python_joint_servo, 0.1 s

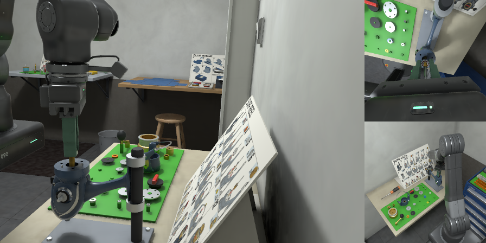R joints 26 38 87 0 54 -46, 476 -272 180, 0 0 -100, 36 -93 0, 21. Torso joints 471. Base. Camera 747 -768 373, -13 96 -25, 99 15 5
arm.servo_j([0.446, 0.668, 1.523, -0.003, 0.950, -0.808])
arm.gripper.move(0.021)
torso.move(0.471)
base.move(0.000, 0.000, 0.000)

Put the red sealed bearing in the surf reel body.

arm.servo_j([0.446, 0.676, 1.527, -0.003, 0.941, -0.808])
arm.gripper.move(0.015)
